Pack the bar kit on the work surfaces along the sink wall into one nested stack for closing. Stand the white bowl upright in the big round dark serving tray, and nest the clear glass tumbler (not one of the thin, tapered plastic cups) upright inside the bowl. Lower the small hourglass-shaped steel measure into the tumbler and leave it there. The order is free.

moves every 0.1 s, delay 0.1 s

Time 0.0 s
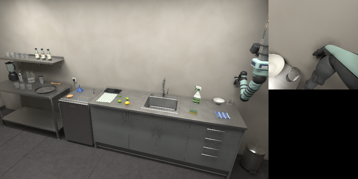C523 R855712784500600500528500596096t515488623i526605624m505606625r484606622l460602603e835717700

hold
R497503498501499500500
R493507496502499499500
R485515491504497499500
R476523486506495498500
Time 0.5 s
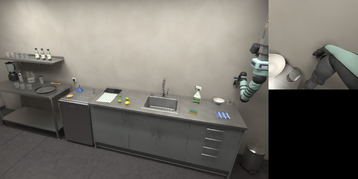C523 R852715782501600503526496597096t515488623i526605624m505606625r484606622l460602603e832721695

R470530481507495498500t500503501i500499500m500499500r500499500l500499500
R470531480507494499500t500507502i500496501m500498500r500496500l501497502
R473527483506494499500t500503501i500497501m500497500r500497500l500498501
R479521487504496499500t500503501i500496501m500495500r500495500l500498501
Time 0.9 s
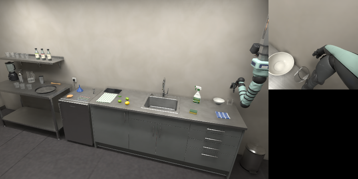C523 R839728774503599513517486598096t515493625i526602625m505604625r484603622l461600604e825729675

R483517489503497500500t500504500i499494500m500495500r500495500l501496502
R483516490503496500500m500495500r500495500l501494503
R482516490504496500500t500506499i500495499m500493500r501494500
R483516491504497500500t500507500i500495500m500491500l501494503
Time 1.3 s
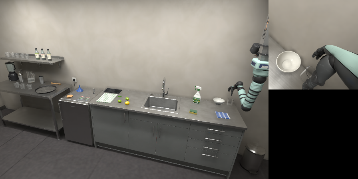C523 R832735770503598519512481597084t515498625i525596625m505598625r485597622l462594607e822732663

R483516490503497500500t500510500i499493500m500490500r501493500l502493502
R484516491503496500500t500505500i499494500m500490500r501492500l502491502
R484516490503496500500t500506500i499492500m500490500r501490500l502493501
R485515490503497500500t500507500m500495500r501489500l501494500
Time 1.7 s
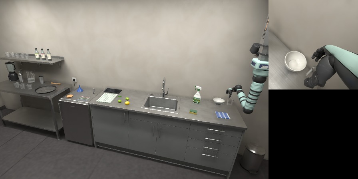C523 R825742766501597523506477597065t515506625i524587625m505585625r486587622l464584610e821733652

R485514490504497500500t500510500i499493500m500495500r501489500l501496500
R488513491504497500500t500510500i499495500m500495500r500495500l501496500
R490511493502497500500t500509500i499493500m500495500r500495500l501495500
R492507495502498500500t500503500m500495500r500495500
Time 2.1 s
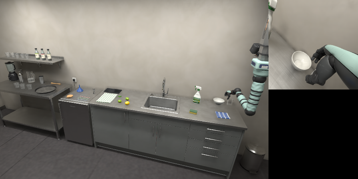C523 R819747762500596528502472596046t515518625i523579625m505578625r487577622l465578610e821732643

R495505497t500503500i500495500m500495500l501496500
R496503497501499500500t500502500i500495500m500495500l501496500
Rt500508499m500499500
Rt500501500i500499500m500499500l500499500
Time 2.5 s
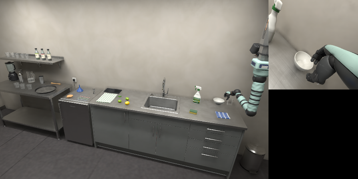C523 R817749761500596530501470596036t515522625i523573625m505573625r487573622l466573609e821732641

R500500501t500504500i500498500m500498500
Rt500498500i500499500m500499500
hold
R500503502501500500500
R499508505503500500500
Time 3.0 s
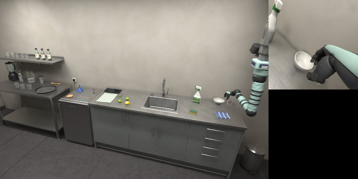C523 R817749761500595530501470595035t515522624i523572625m505572625r487573622l466573609e821732641

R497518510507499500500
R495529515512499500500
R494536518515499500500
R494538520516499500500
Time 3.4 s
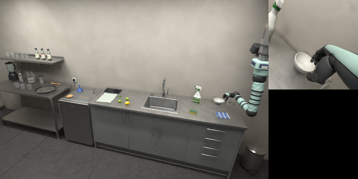C523 R816758767500591542500458591035t515522624i523572625m505572625r487573622l466573609e821732639

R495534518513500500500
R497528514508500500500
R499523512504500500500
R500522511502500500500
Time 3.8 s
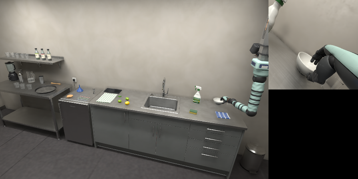C523 R814773775499583556499444583035t515522624i523572625m505572625r487573622l466573609e821732643

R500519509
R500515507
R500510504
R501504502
